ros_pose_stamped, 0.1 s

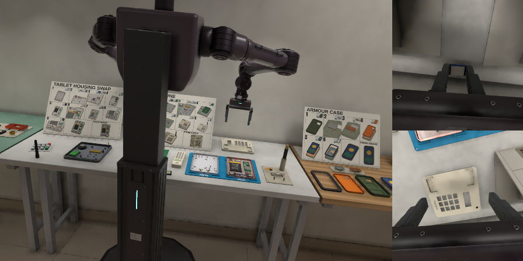R 441 -324 953, 0 0 -100, 0 100 0, 110. L 510 273 843, 0 0 -100, -15 99 0, 29. Base. Camera -1003 -325 1400, 93 14 -34, 18 -98 9
right_pose: {position: {x: 0.4410, y: -0.3244, z: 0.9526}, orientation: {x: 0.000, y: -1.000, z: 0.000, w: 0.001}}
right_gripper: {position: 0.1100}
left_pose: {position: {x: 0.5102, y: 0.2733, z: 0.8430}, orientation: {x: 0.076, y: -0.997, z: 0.002, w: 0.001}}
left_gripper: {position: 0.0292}
base: {forward: 0.0000, left: 0.0000, turn_left: 0.000}

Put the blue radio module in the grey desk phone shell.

right_pose: {position: {x: 0.4411, y: -0.3243, z: 0.9526}, orientation: {x: 0.000, y: -1.000, z: 0.000, w: 0.001}}
left_pose: {position: {x: 0.5109, y: 0.2720, z: 0.8492}, orientation: {x: 0.070, y: -0.998, z: 0.001, w: 0.002}}
left_gripper: {position: 0.0244}
base: {forward: -0.0002, left: 0.0000, turn_left: 0.000}
